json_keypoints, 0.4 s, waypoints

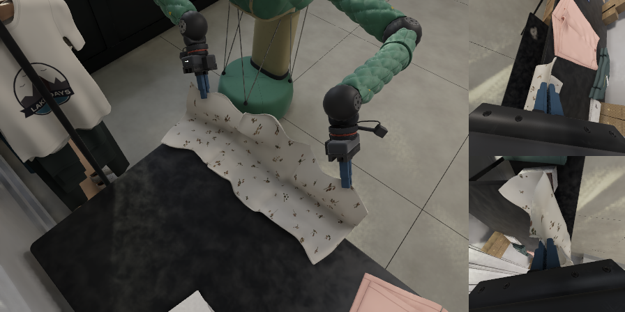R 835 415 957, 39 57 -72, -88 0 -47, 3. L 815 921 975, 38 57 -73, 88 0 47, 3. Camera 1303 955 1680, -41 -36 -84, -67 74 2
{"right": {"points": [788.6, 345.5, 1043.9, 845.2, 414.5, 962.8, 824.8, 414.5, 951.9]}, "left": {"points": [769.3, 852.8, 1062.4, 825.5, 920.7, 980.2, 804.9, 920.7, 969.3]}}

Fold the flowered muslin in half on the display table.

{"right": {"points": [841.4, 345.8, 1053.2, 892.1, 414.5, 968.3, 873.9, 414.4, 959.8]}, "left": {"points": [833.1, 851.6, 1072.9, 883.7, 919.9, 987.6, 865.5, 919.9, 979.2]}}
